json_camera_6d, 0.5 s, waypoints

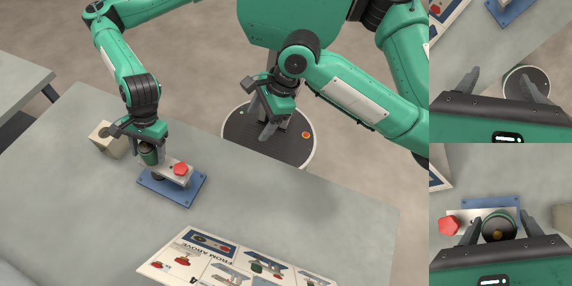R -189 36 725, -7 76 64, -93 -28 23, 74. L 111 -53 650, -24 57 79, -24 -82 52, 80. Base. Camera 776, -5 -52 -85
{"right": {"position": [-0.189, 0.036, 0.725], "rotation": [-0.354, 0.582, -0.732, -0.932, -0.281, 0.227], "gripper": 0.074}, "left": {"position": [0.111, -0.053, 0.650], "rotation": [-0.940, 0.067, -0.336, -0.243, -0.820, 0.517], "gripper": 0.080}, "base": [0.000, 0.000, 0.000]}

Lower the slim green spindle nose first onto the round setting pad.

{"right": {"position": [-0.180, -0.034, 0.678], "rotation": [-0.353, 0.581, -0.733, -0.932, -0.282, 0.226], "gripper": 0.074}, "left": {"position": [0.111, -0.053, 0.650], "rotation": [-0.940, 0.066, -0.336, -0.243, -0.820, 0.518], "gripper": 0.080}, "base": [0.000, 0.000, 0.000]}
